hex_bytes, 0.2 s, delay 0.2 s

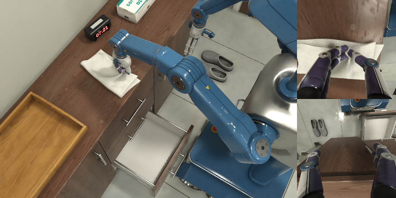R 204 1154 863, 0 100 0, -54 1 -84, 126, tips 0 -75 146, 12 74 147, -12 74 147. L -143 1128 703, -7 99 7, 71 10 -69, 0, tips 0 11 146, 12 -4 147, -12 -5 147. Camera 1955, -2 90 44, 100 2 0

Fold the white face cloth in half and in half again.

8008008008008008000008008008008008008008008008008228237E4800800800FF1800800800800800800800800800
